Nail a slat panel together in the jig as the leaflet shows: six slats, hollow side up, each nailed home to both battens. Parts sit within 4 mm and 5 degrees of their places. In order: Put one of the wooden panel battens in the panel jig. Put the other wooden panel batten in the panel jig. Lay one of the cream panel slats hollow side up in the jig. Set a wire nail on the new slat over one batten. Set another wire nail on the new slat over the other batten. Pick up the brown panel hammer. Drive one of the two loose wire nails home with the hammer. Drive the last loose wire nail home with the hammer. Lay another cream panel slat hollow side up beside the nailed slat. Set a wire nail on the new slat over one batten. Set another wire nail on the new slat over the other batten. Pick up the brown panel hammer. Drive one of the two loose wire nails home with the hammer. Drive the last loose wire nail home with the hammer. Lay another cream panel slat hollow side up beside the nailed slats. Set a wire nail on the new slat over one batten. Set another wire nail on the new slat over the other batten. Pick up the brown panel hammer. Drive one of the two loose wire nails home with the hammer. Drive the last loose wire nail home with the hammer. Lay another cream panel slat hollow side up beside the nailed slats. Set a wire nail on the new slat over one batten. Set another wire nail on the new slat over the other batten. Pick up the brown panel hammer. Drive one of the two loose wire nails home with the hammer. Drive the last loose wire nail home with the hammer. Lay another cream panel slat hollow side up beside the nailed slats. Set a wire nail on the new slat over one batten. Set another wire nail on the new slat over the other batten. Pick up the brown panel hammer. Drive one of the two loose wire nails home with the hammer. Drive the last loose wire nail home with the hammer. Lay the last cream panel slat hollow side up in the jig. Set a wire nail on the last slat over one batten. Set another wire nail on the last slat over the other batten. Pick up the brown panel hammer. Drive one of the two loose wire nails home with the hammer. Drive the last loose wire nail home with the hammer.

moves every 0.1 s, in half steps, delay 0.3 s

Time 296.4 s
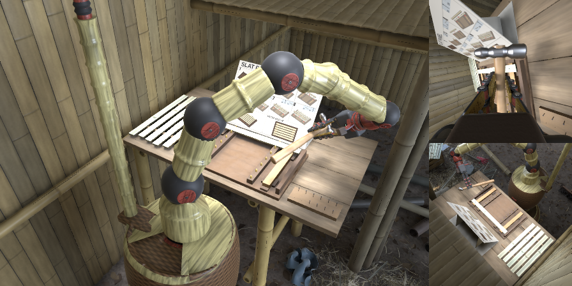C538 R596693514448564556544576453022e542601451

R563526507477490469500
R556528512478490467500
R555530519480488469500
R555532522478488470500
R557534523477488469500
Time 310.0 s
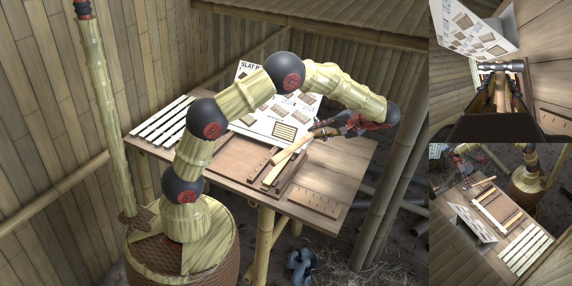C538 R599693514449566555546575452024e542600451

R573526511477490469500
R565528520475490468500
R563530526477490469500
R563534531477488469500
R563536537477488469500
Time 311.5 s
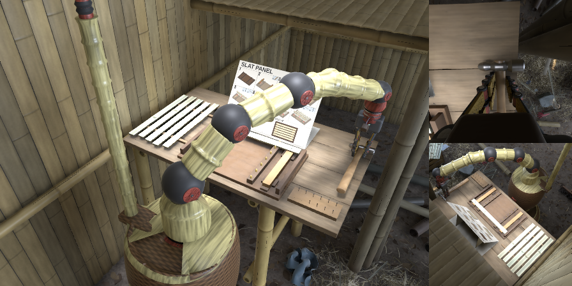C538 R648727525500600500584500446024e558627478

hold
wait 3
R494492500
hold
hold
hold
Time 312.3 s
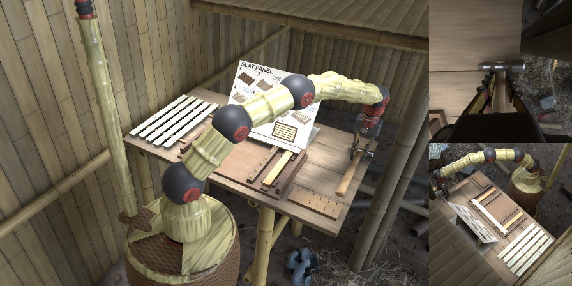C538 R648730526500600500584500446024e559629478

R497496500500500500518
hold
hold
hold
hold
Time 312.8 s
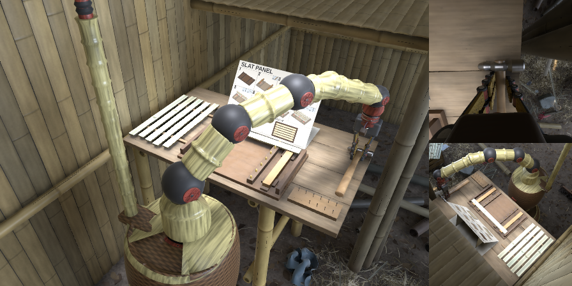C538 R648730526500600500584500446024e558629478

hold
hold
hold
hold
hold
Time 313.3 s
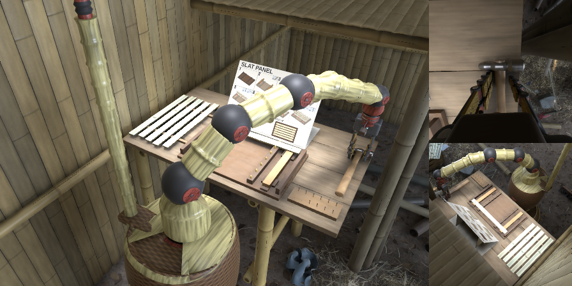C538 R648730526500600500584500446042e558629478

R496474499
R494450498500500500495
R480422496
R455416490
R425432485500502500505
R400460481
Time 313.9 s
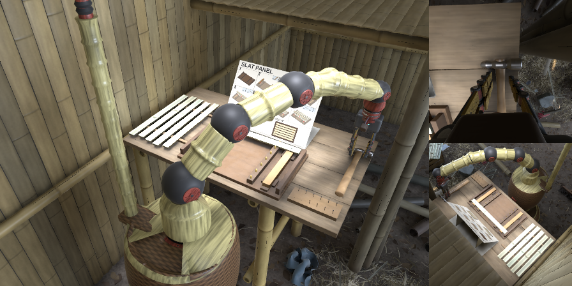C538 R647724526500600500584500446042e558627478

R387478477
R387480477499500501500
R387482480
R386482484
R385484489
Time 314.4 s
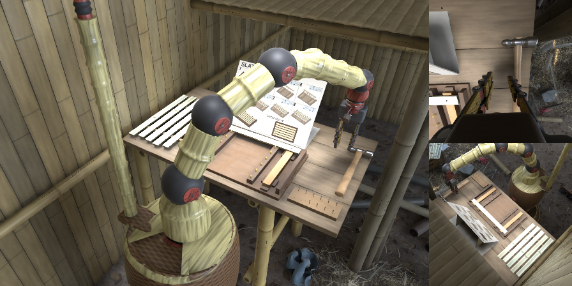C538 R625712521501600501584499445037e541606472

R382486495
R384488502
R384490510
R386494517
R387498523
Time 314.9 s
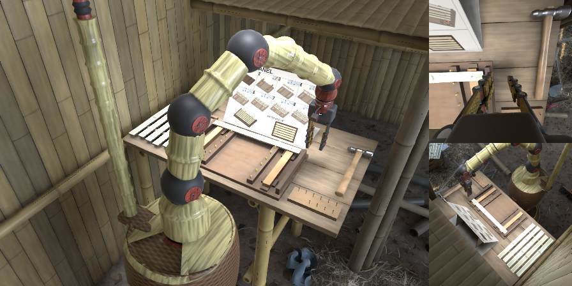C538 R595708518501600501584499446037e520591465

R387500528499502501500e449490498
R390500534e453494499
R390502537e459496501
R392502538e465494504
R392502538e466496505
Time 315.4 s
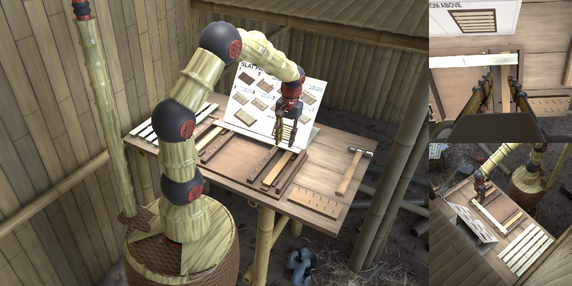C538 R566708524502600500583498445037e503584461

R393502536e469498505
R395504538e472498507
R393504539e475500510
R393502539e475502513
R393504536e477502514
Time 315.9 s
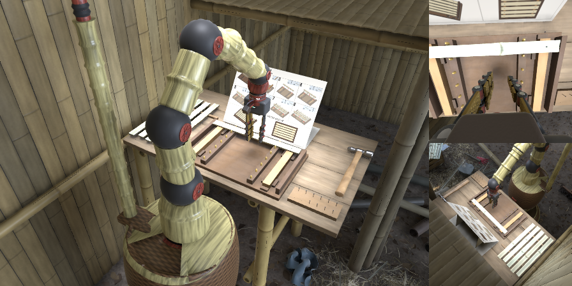C538 R540709533502600500583498445037e491582460

R393502536e478502518
R393502536e479504521
R393502539e479508524
R393504539500500503500e478510528
R393504539
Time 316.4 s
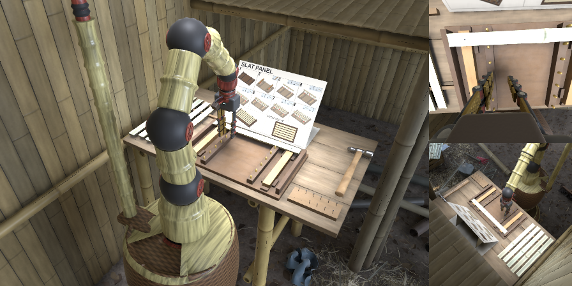C538 R509711544502600500583499445037e483582461

R395504538
R393502536
R392502538
R393502539
R400502537
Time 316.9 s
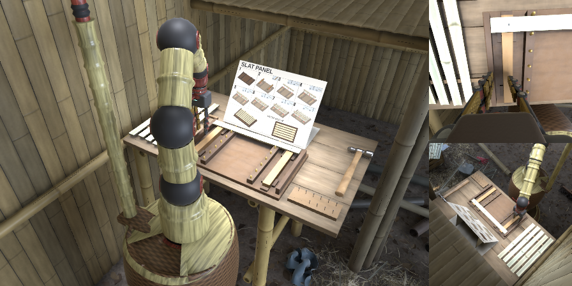C538 R481713555501600499583499445037e476584467

R421502529
R445500520
R471498509
R490496502501500501500
hold
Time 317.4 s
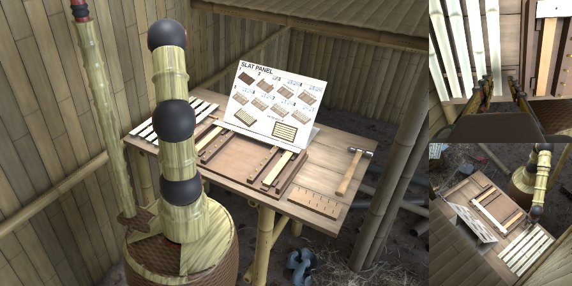C538 R458714563501600499583499445037e468587476

hold
hold
hold
hold
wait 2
R504498496
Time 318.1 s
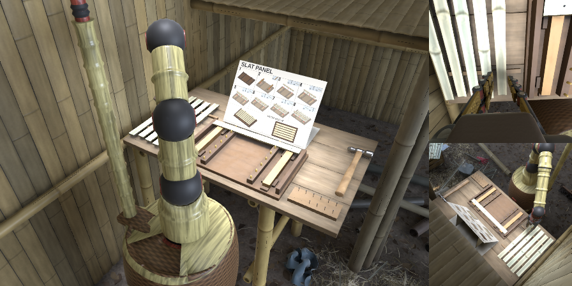C538 R454714564500600500583500445037e467587477

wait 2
R500496497
hold
R501496499
R509500511
R519504524
R533508545
R542512561
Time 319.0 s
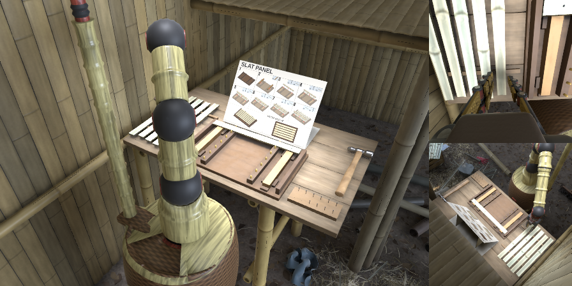C538 R455714564500600500583500445037e467587477

R550514571
R551516572
R547518565
R539522553
R528520535
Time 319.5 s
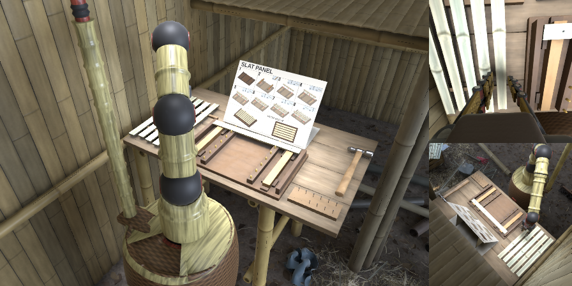C538 R462717575500600499583499445037e470592488

R518518522
R509508508
hold
R500496497
hold
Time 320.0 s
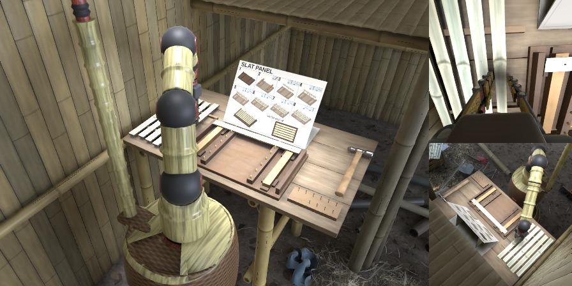C538 R472723590500600499583499445037e473600500

hold
hold
hold
R501502496
R501510496
R501514496
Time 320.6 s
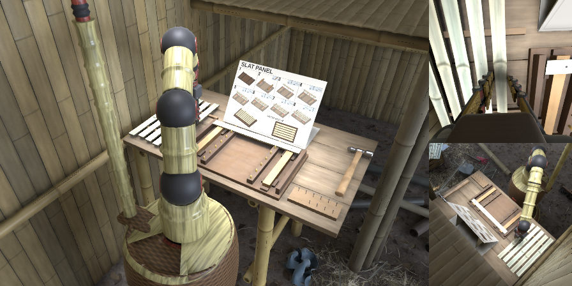C538 R473724591501600500583499445037e473600500

R501510499
R501504499
hold
hold
R500494497500500500463
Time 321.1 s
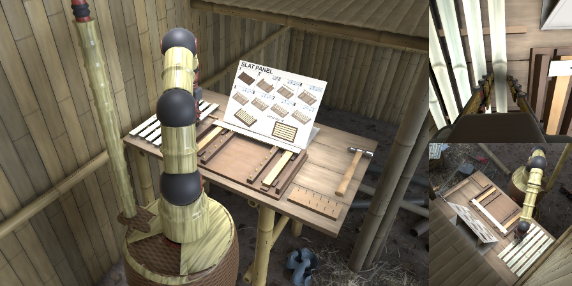C538 R473727591501600500583499445037e473601501

hold
hold
hold
hold
hold
hold
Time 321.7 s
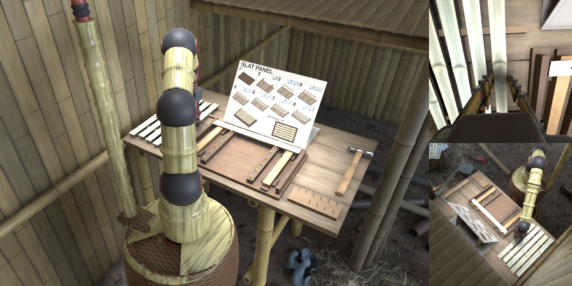C538 R473727591501600500583499445036e473601501

hold
hold
hold
R500478497
R497460492
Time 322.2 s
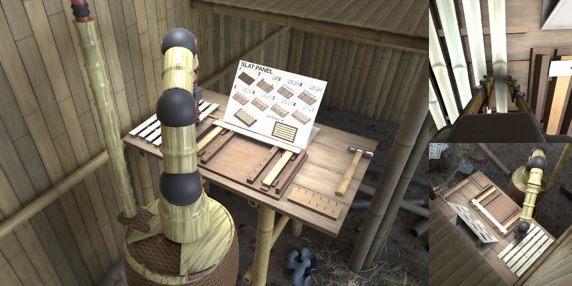C538 R473727591501600500583499445031e473601501

R484448470501502501500
R471450442500504500500
R458452420500506500500
R455454412499508499500
R470462413497512500500
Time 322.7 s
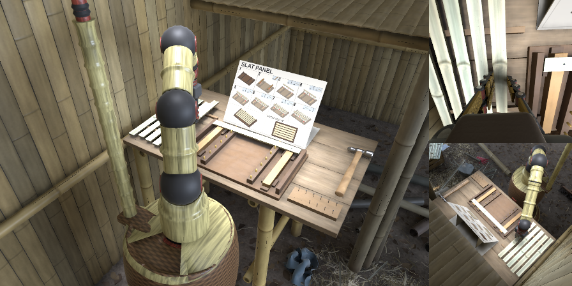C538 R472722590500600500583500445031e473598497

R492470421497518500500
R513480440499526501500
R524488457499534501500
R536494468497536500500
R545496470497536500500
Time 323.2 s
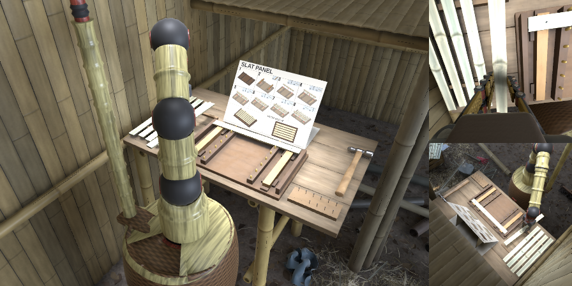C538 R463711567501600501577500436031e470587477

R548494470500538500500
R551494470501538499500
R551496470500536497500
R551496473499536499500
R551498473499536499500
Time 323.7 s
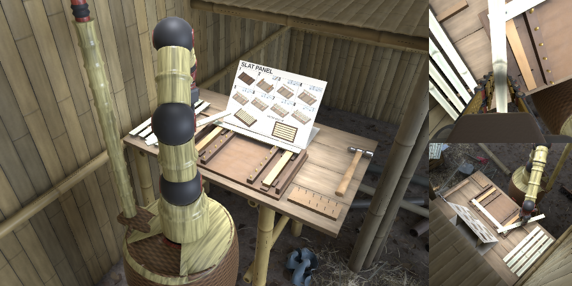C538 R472710560500600500556500417031e473584470

R552496474500538500500
R559496472501538499500
R567496469500536497500
R575496470499536499500
R577496470499536499500
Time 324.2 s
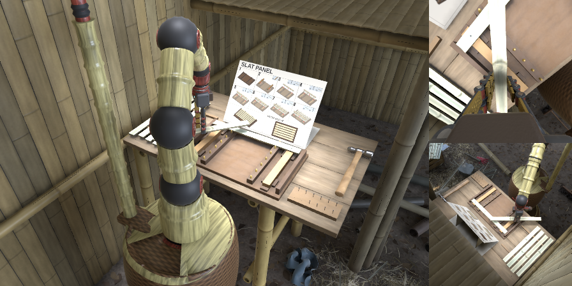C538 R485710553500600500525500403031e477582465

R579496471499536499500
R580496472500536497500
R580496472500538497500
R582498474500538497500
R581498481500536497500
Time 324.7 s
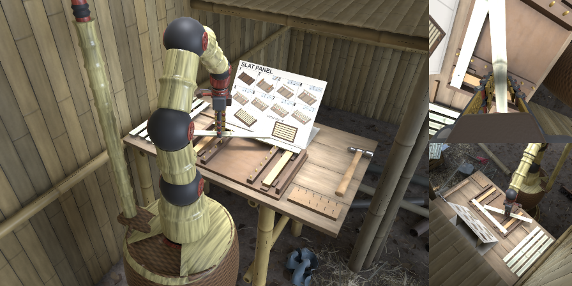C538 R506710545500600500487500401031e482582461

R579502492499534499500
R575508515500530500500
R566518534501524499500
R544524531500514497500
R521524516
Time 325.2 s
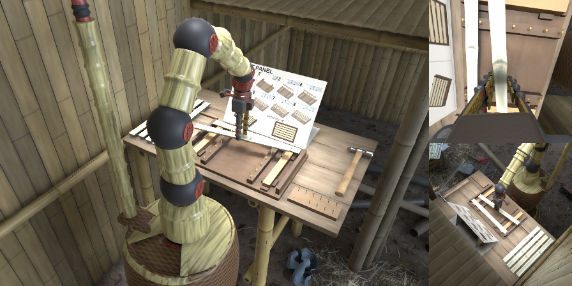C538 R527710540500600500455500411031e488582462

R504514504
hold
hold
hold
hold
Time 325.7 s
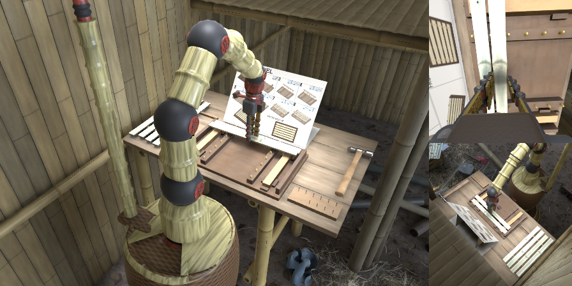C538 R537716546500600499445499417031e495587471

hold
hold
R498502496
R498510496
R498514496
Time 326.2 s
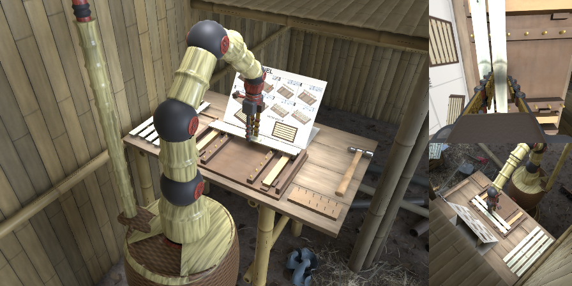C538 R537716546500600499445500416031e495587471

R500512497
R499506499
hold
R497502500
hold
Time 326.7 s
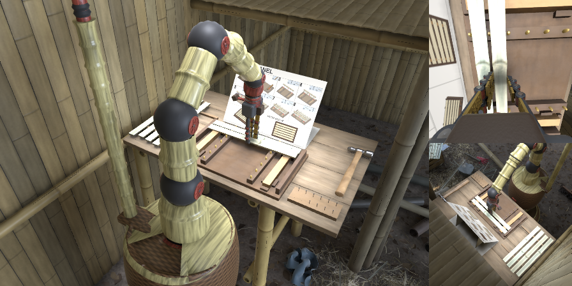C538 R537719546501600500445500416031e495587472

hold
hold
R499502499501500501515
R499502499501500501506
hold
R499500499499500501500
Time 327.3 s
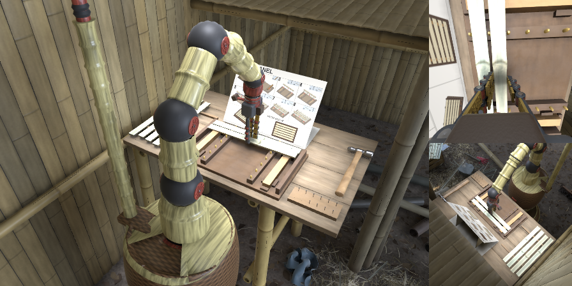C538 R537719546501600500445500417031e495587472

hold
hold
hold
hold
hold
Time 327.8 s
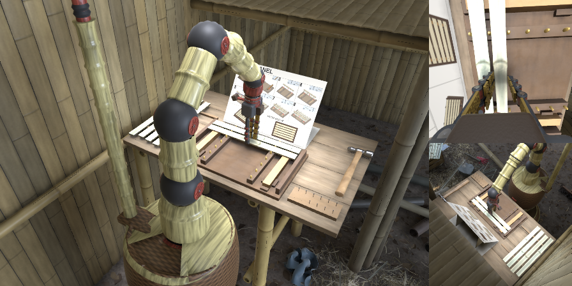C538 R537719546501600500445500417037e495587472

hold
R502480491
R508462485500498500474
R519460469503484500500
R530474451506470500500
R540488437508464499500
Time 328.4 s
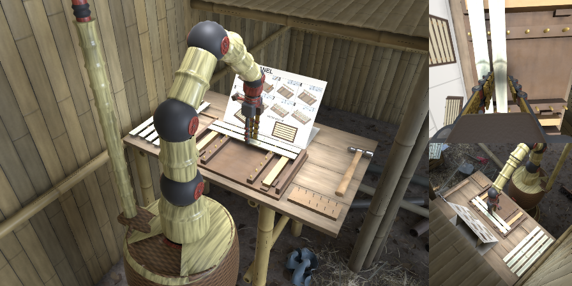C538 R537718545500600500445500417037e495587471

R544494432507462498500
R544498429506462500500
R542498431507462498500
R544498432507462498500
R542498431505460497500
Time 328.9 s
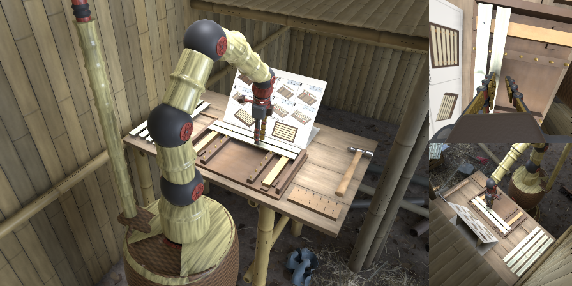C538 R545712533501600505467505406020e493583460

R544498429505460497500
R542498431505462497500
R544498432507462498500
R544498432507462498500
R542498431505462497500
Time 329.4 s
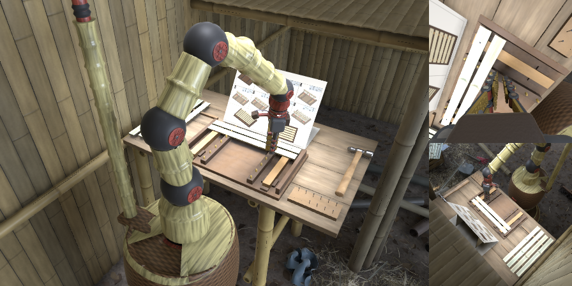C538 R557713515499599512502512401011e494582451

R542496431505460497500
R544496432505460497500
R543498434507462498500
R541500432507462498500
R541498432505462497500
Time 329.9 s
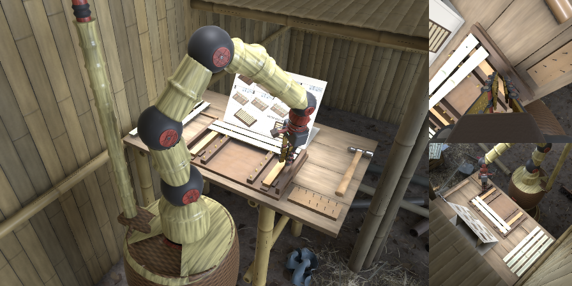C538 R568713497495598517536518408011e497582446

R542498431505462497500
R541498432505462497500
R537502434505462497500
R530506439505464497500
R511524443503476497500
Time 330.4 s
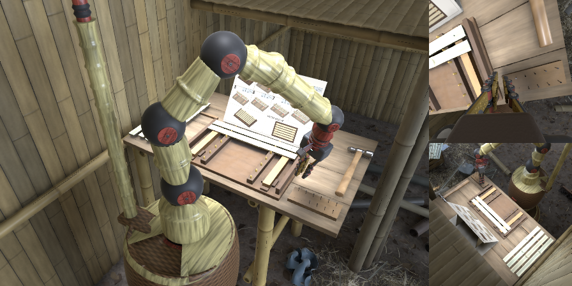C538 R580713479490597521565523428011e505584442

R491540450
R484540464
R486532480
R492524491
R496520496
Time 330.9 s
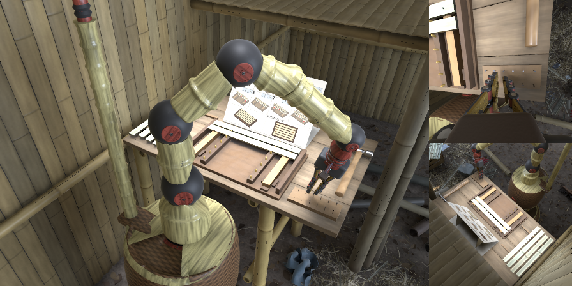C538 R586718463486596523581524447011e513587438

R499510499
Re500514500
R497496500500500500500
hold
hold
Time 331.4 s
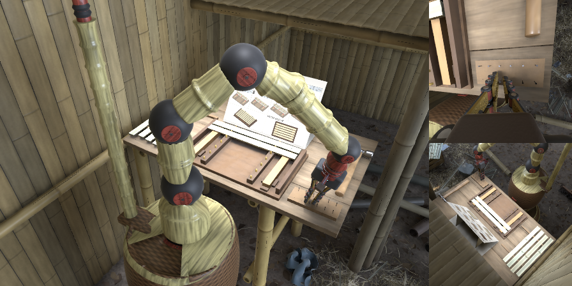C538 R584725460486597522581524447011e515589437

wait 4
R494496500
hold
hold
hold
R499498501
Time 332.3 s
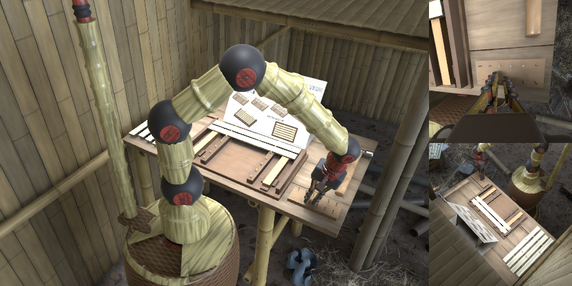C538 R584725460486597522581524447011e515590437

R499498504
hold
hold
hold
hold
hold
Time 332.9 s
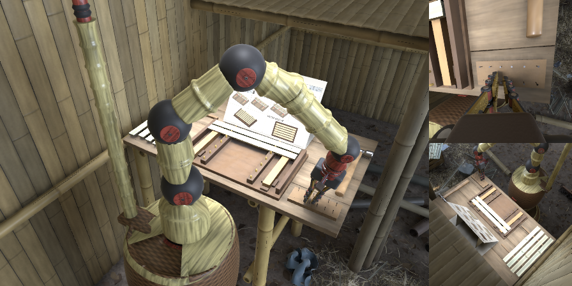C538 R584725461486597522581524447011e515590437

hold
hold
hold
R497496497500500500489
hold
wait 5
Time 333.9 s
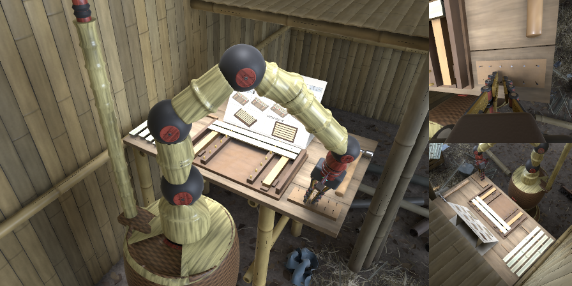C538 R584725461486597522581524447011e515590437

hold
hold
hold
hold
hold
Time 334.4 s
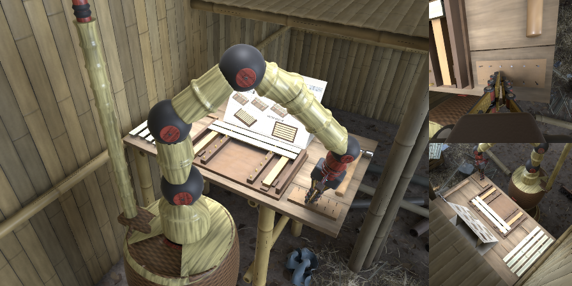C538 R584725461486597522581524447002e515590437

R497486500
R497476500
R497462500
R496452502
R488434513
R475426531
R454448558499500499500
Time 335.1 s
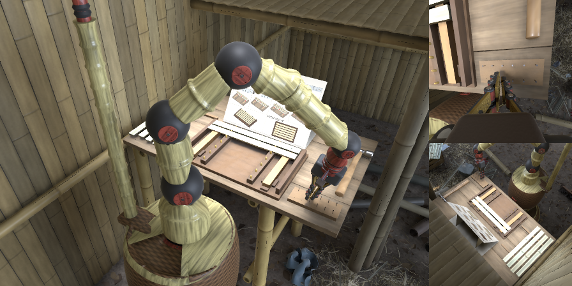C538 R584720461486597522581524447002e512588437

R437480578499500499500
R430496588499500499500
R432498589
R430498588501500499500
R430498588501500499500
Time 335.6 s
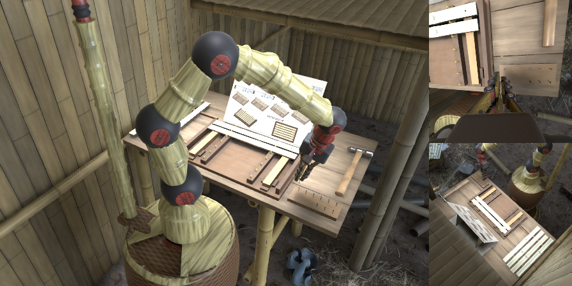C538 R574708474488597520581521446002e499583439

R430498588501500499500
R430498588501500499500
R430498588501500499500
R430498588500500500500
R432498589500500500500
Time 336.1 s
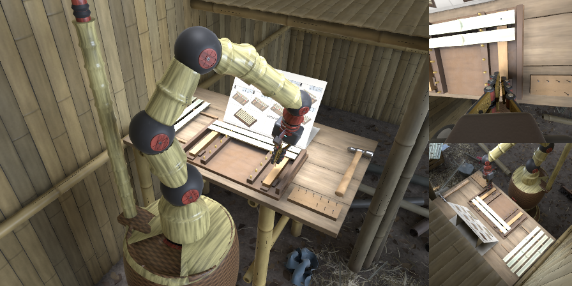C538 R556709498490598519582519446002e489581442

R432498589501500499500
R432498589501500499500
R432498589501500499500
R435498589
R433500588500498500500
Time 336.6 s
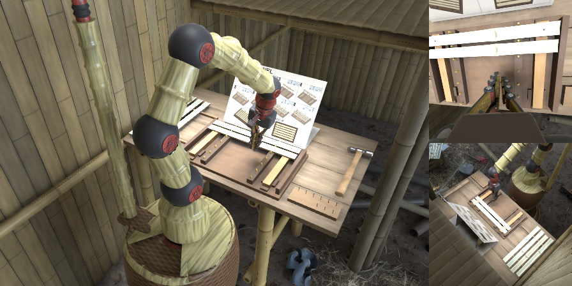C538 R537709522492598517582516445002e485580446

R433498588500500500500
R432498589501500499500
R432498589501500499500
R433500588
R437500583500500500500
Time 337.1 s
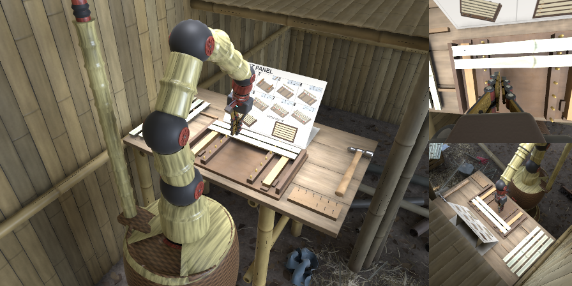C538 R521709543494599516583514446002e485581455

R445502574
R463510550
R483520522503500500500
R496516504
hold
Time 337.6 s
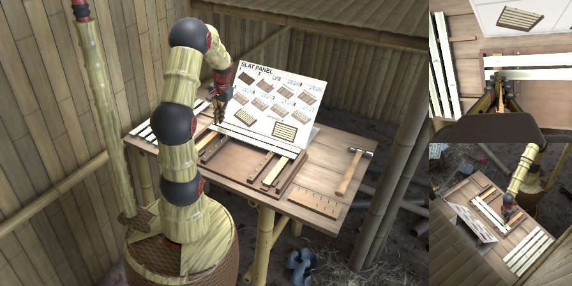C538 R503709567496599514583511445002e483584470

Re500514506
hold
hold
hold
hold
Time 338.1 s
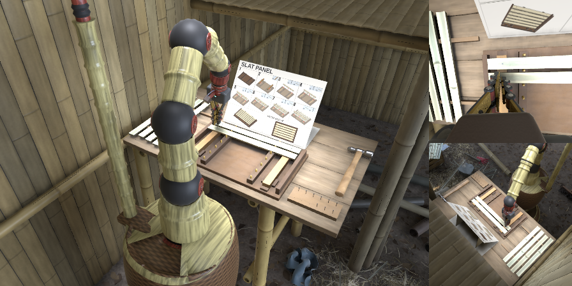C538 R502712569496599515583512445002e483586473

hold
hold
R504496496
hold
hold
R500498497
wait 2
